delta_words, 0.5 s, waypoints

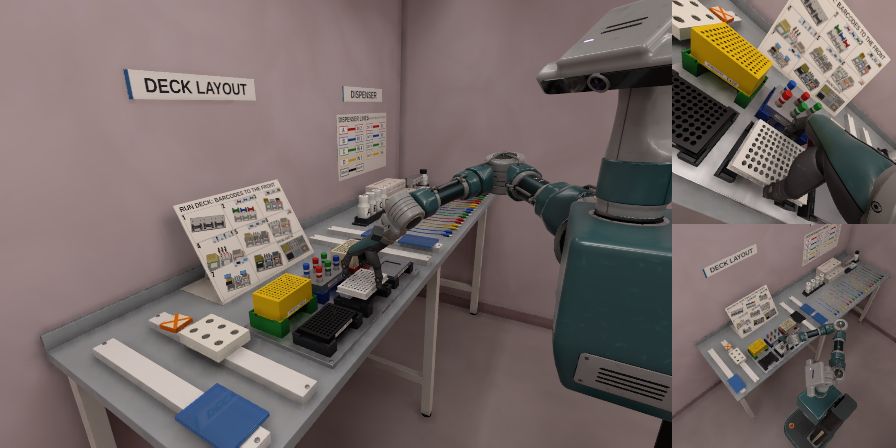R 55 417 822, 0 100 0, -83 0 56, 75, tips 16 1 125, 24 90 126, 6 91 125, -10 43 56, -22 42 51. Base. Camera 489, -1 30 95, 100 4 0

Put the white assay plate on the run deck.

R down 19 away 1 close 14t500521500i499486500m500492500r501500500l501499501 B500500500
